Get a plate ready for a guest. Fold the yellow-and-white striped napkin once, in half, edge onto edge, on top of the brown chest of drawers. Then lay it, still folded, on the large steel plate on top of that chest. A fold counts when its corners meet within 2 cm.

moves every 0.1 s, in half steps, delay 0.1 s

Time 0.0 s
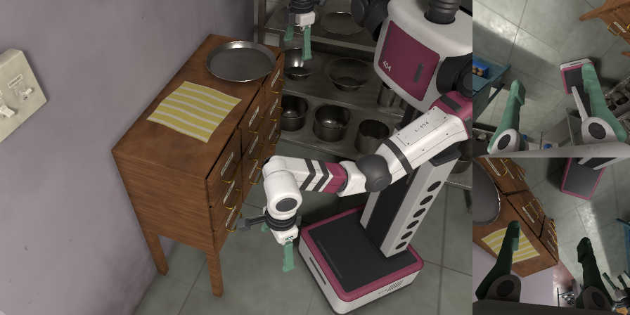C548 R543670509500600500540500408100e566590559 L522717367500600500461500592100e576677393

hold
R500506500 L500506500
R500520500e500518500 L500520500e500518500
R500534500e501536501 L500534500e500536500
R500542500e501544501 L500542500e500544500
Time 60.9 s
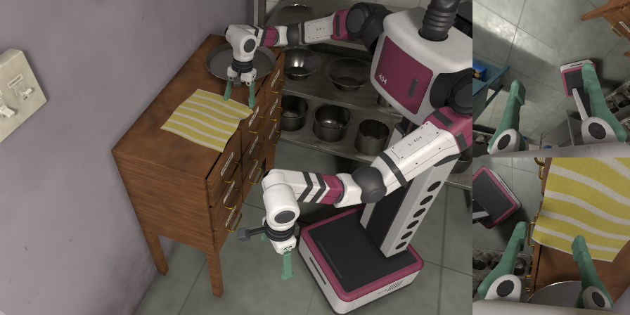C548 R499724511491599487410498544080e547686556 L522728368500600500461500592100e576688393

R538532493507506490500
R530532493504502493500
R514528497
R504522499
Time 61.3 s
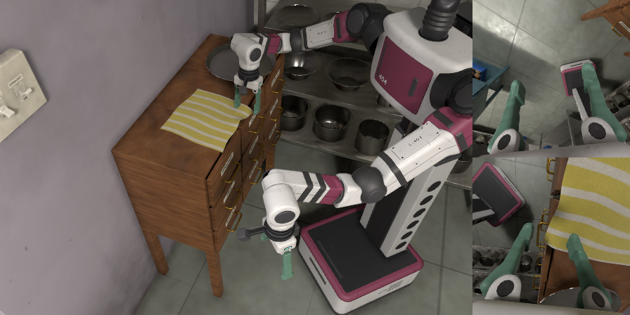C548 R505730510495599491411500546055e549691554 L522728368500600500461500592100e576688393

R501516499
R500514500
R499512501
R494508503501500501500
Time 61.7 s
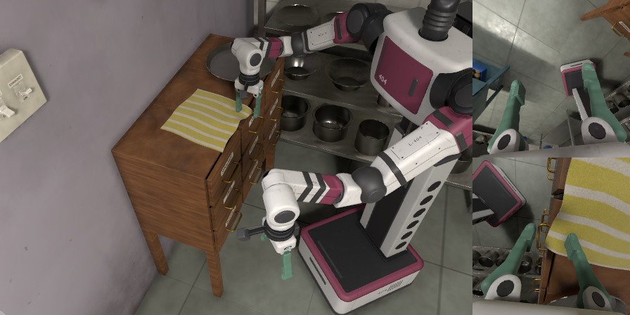C548 R505734510495599491411500546052e551693553 L522728368500600500461500592100e575688393

R489506506503502503500
R484506507503502506500
R482506507503500506485
R483506508501500504500
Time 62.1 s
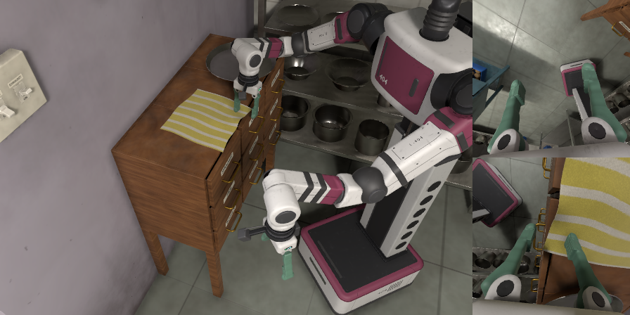C548 R502734511491599493412495547052e551693553 L522728367500600500461500592100e576688393

R484506507503500506500
R484506507504500510500
R489506506507500513500
hold
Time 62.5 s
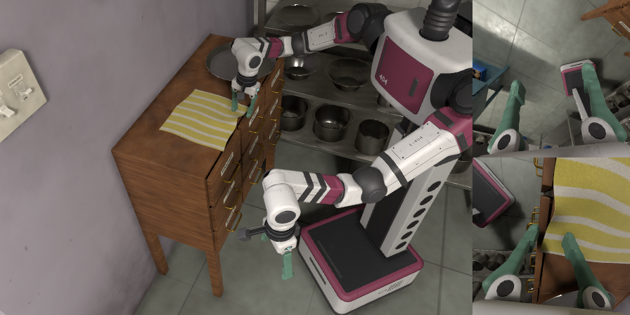C548 R500734512484599497412487546037e551694553 L522728368500600500461500592100e576688393

R499504501
R499502501500500500500
hold
R499504501500500500492
